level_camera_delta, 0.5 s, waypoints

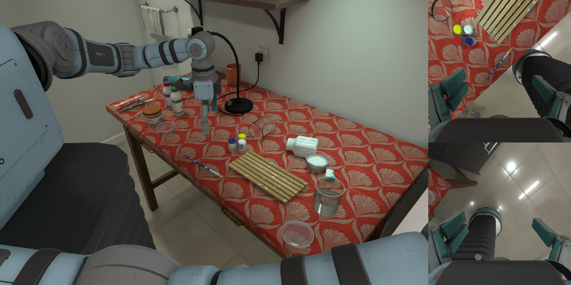R 142 385 82, 0 100 0, -7 0 -100, 120. L -51 463 743, 0 100 0, -9 0 -100, 120. Camera 651, -4 59 81, 100 7 0

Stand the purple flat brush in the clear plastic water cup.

R500500500500500500501 L462566523500541500413
